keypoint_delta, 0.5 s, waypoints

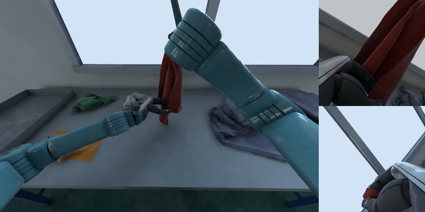R 45 52 421, -49 17 85, 87 0 50, 0, tips 16 42 123, 21 54 125, 5 54 125. L 40 308 353, 96 26 9, 9 0 -100, 21, tips 15 -29 125, 21 -66 125, 4 -64 125. Base. Head 0 40. Camera 467, 0 64 77, 100 0 0

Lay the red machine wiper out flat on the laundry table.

R500500500t500510497i499493497m499497498 L500500500498500518501500482t500491500i500509500m500510500
